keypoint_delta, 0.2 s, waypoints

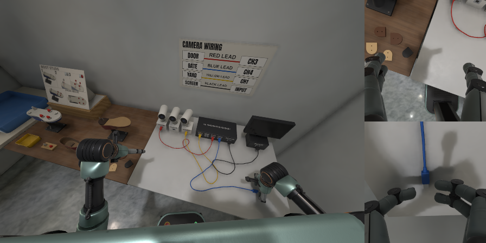R 411 736 153, 18 98 -4, 23 0 97, 27, tips 0 -23 129, 12 22 130, -12 22 130. L -270 551 277, -2 91 42, 100 0 6, 126, tips 0 75 145, 12 -74 147, -12 -74 147. Base. Camera 786, 0 76 66, 100 0 0

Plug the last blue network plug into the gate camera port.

R499516502498500495500500504t500499500i500500500m500501500 L500500500i500500500m500500500 B500500500
